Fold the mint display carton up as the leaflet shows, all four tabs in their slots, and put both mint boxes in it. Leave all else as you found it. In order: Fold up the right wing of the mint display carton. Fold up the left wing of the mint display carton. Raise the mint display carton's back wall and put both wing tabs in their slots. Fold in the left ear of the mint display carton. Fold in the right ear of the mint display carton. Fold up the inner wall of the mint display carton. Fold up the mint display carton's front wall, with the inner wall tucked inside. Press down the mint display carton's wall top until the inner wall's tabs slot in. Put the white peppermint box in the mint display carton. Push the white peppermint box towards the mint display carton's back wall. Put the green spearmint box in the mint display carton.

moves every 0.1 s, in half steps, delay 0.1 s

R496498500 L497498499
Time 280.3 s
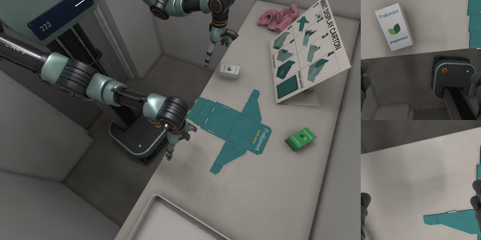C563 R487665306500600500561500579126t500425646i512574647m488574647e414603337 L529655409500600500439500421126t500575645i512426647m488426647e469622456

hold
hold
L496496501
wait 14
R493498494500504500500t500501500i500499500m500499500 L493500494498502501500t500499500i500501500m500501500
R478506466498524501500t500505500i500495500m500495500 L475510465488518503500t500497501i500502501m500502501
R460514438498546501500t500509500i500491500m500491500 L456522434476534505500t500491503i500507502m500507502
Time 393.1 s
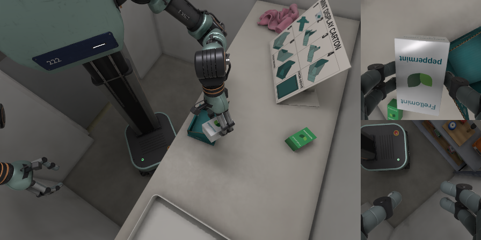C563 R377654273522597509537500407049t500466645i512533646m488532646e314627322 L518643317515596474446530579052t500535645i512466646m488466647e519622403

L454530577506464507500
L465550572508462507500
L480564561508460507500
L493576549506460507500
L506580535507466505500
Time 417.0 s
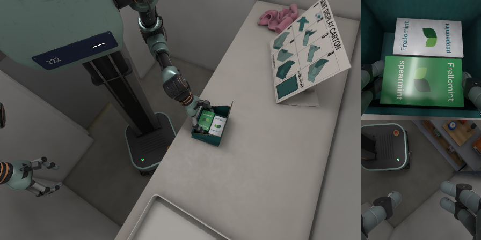C563 R376654273522597509537500407049t500466645i512533646m488532646e314627322 L514687339551584479462500407090t500556646i512449647m488449647e457632426

hold
hold
hold
Lt500493501i500506500m500505500
Lt500501500i500500501m500500501
Lt500501500i500498500m500498500
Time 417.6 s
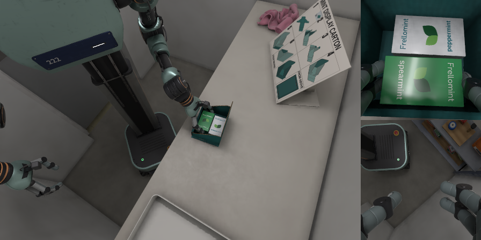C563 R377654273522597509537500407049t500466645i512533646m488532646e314627322 L514688339551584479462500407091t500557646i512449647m488449647e457632426

Lt500502500i500497500m500497500
Lt500503500i500497500m500497500
L501500503t500504500i500496500m500496500
Lt500501500
Lt500499500
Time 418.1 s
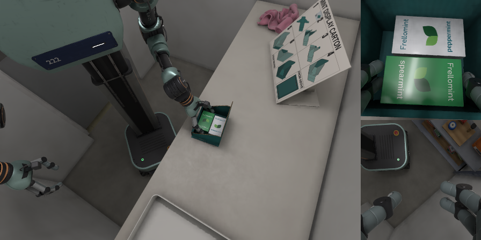C563 R376654273522597509537500407049t500466645i512533646m488532646e314627322 L514688339551584479462500407100t500561646i512444647m488444647e457632426

L500496500t500498500
L500488500i500499500
L499474502m500499500
L499460502i500499500
L496446499501500503500t500501500i500498500m500498500
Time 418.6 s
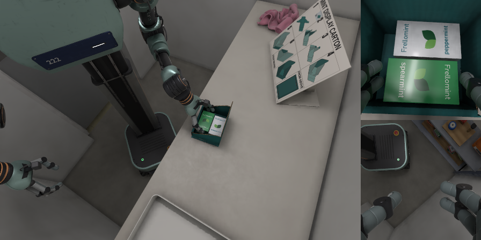C563 R376654273522597509537500407049t500466645i512533646m488532646e314627322 L514683339550584479462499407100t500559646i512443647m488443647e457632426

L490430492504500510500
L483430489507500516500t500502500i500497500m500497500
L476438490508500518500
L471450493507500516500t500502500
L471460493504500510500
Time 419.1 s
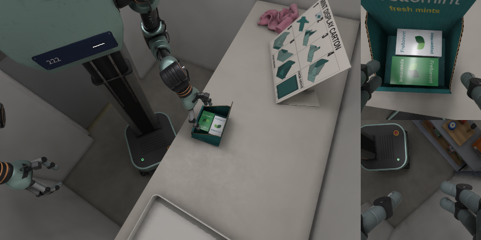C563 R377654273522597509537500407049t500466645i512533646m488532646e314627322 L509668337541590483462500407104t500561646i512440647m488440647e460635421

L478474496503500508500
L489488500
hold
hold
hold
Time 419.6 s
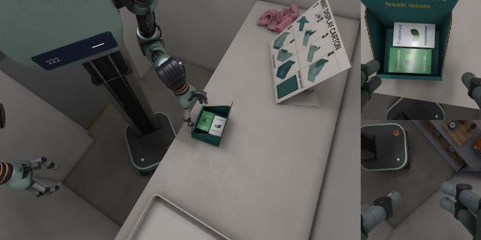C563 R376654273522597509537500407049t500466645i512533646m488532646e314627322 L505663336536592485462500407106t500562646i512440647m488440647e455637413

hold
hold
hold
hold
hold
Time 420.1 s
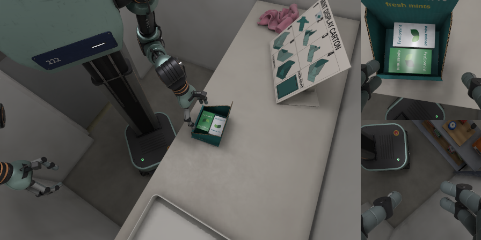C563 R376654273522597509537500407049t500466645i512533646m488532646e314627322 L505663336536592485462500407106t500562646i512440647m488440647e455637413

hold
hold
hold
hold
hold
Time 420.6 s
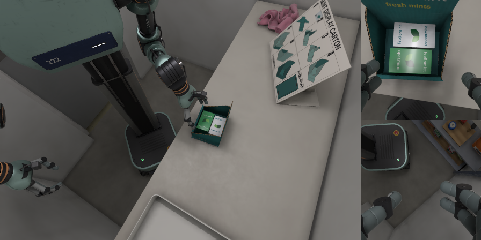C563 R376654273522597509537500407049t500466645i512533646m488532646e314627322 L505663336536592485462500407106t500562646i512440647m488440647e455637413

done
